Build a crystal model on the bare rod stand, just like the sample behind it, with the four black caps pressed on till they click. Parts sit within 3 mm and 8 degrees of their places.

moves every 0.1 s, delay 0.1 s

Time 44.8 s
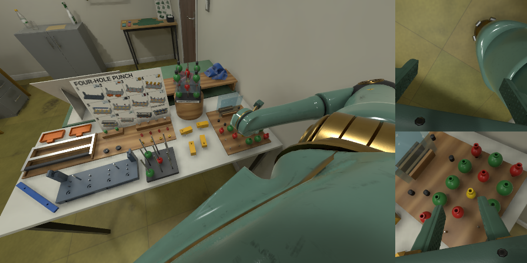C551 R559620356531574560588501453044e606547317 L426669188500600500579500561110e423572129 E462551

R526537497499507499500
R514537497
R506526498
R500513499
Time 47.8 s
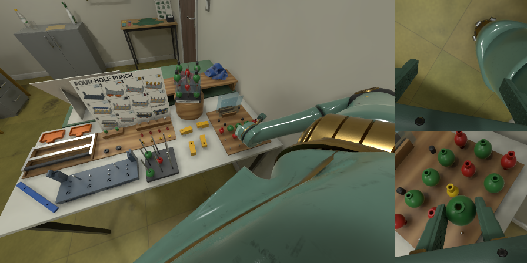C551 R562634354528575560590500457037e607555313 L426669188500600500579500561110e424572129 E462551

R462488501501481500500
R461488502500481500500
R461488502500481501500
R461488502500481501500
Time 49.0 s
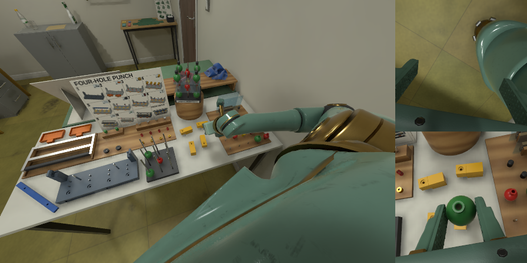C551 R511619354473574562592500540037e598569316 L426669188500600500579500561110e423572129 E462551

R464488490500481500500
R465488489500481500500
R465488489499480501500
R466488488499481501500
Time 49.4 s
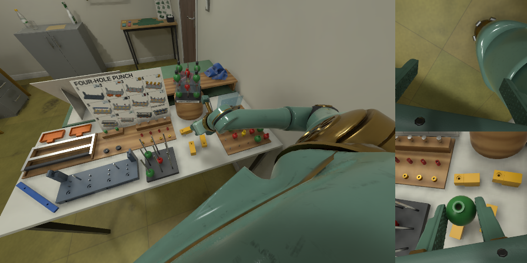C551 R496614350458574552577499564037e592573319 L426669188500600500579500561110e423572129 E462551

R466488488500481500500
R466488489500481500500
R467488489499481501500
R466488490499481501500
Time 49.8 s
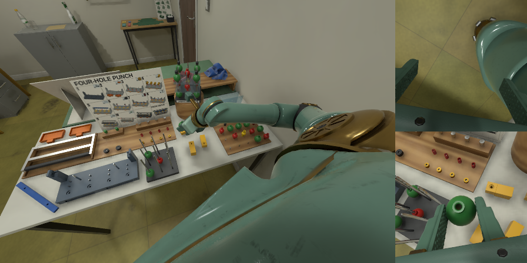C551 R481609345445574537556500583037e584575324 L426669188500600500579500561110e423572129 E462551

R465488491500481500500
R466490492500481500500
R468493493500482501500e474506507
R478503495500488501500
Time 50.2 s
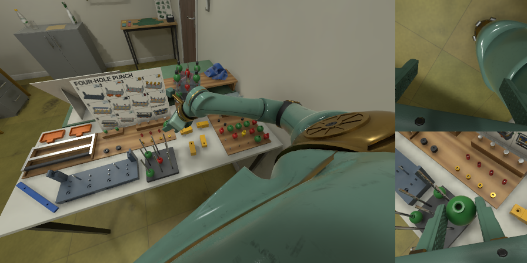C551 R466605342436575520530500595037e574576329 L426669188500600500579500561110e424572129 E462551

R488512497500494500500
R496511498500497500500
hold
hold
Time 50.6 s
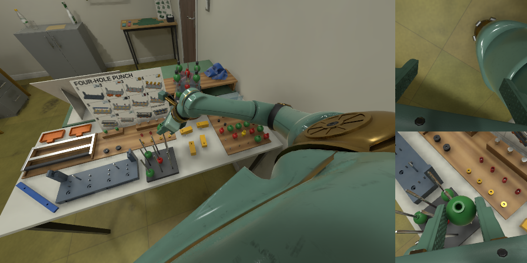C551 R461608340434574514521500598037e568579329 L426669188500600500579500561110e423572129 E462551

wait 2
R501501501
R501503501
R500504500
R500505500
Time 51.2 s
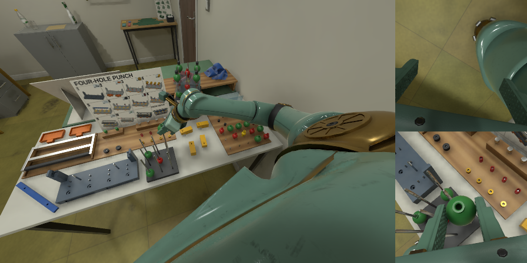C551 R461609341434574514521500598037e569580329 L426669188500600500579500561110e423572129 E462551

R500505500
R501505499
R501503499
hold
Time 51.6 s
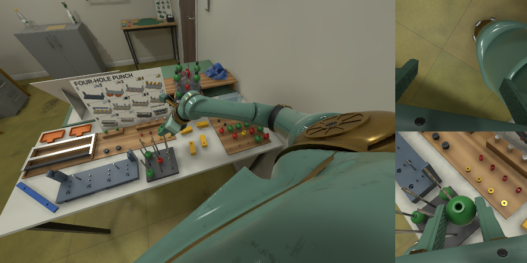C551 R461611341434574514521500598037e569580328 L426669188500600500579500561110e423572129 E462551

hold
R500514500
R500529500
R500539501
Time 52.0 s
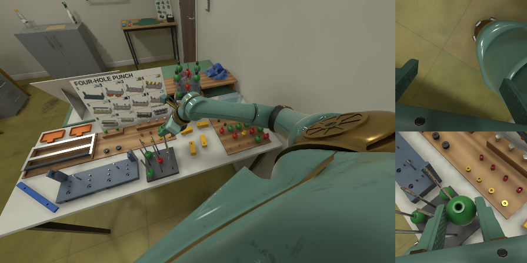C551 R461613341434574514521500598037e569581327 L426669188500600500579500561110e423572129 E462551

R501543500
R501546501
R500547501e496518484
R500541501
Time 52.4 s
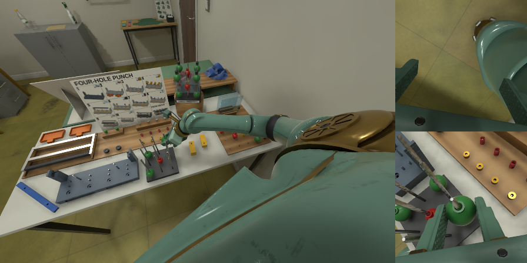C551 R461632341434574514521500598037e568587322 L426669188500600500579500561110e423572129 E462551

R501534501
R501525501
R501517501500501500515
R501508501500501500509e499500501
